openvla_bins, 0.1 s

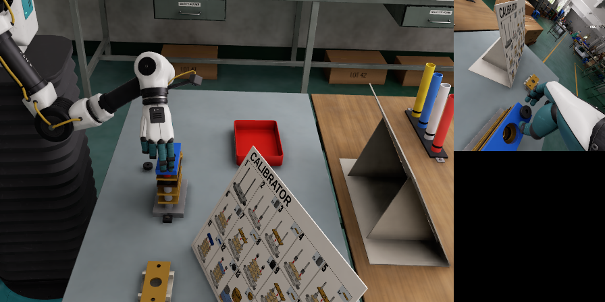R -149 22 1184, -3 81 58, 17 58 -80, 43, tips 15 18 125, 24 76 126, 6 76 125, -10 41 66, -21 39 60. Base. Camera 1683, 3 -81 -58

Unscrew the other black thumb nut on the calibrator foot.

128 129 129 128 128 128 108 128 131 128 128 126 128 128 125 128 128 128 128 128 128 128 128 128 128
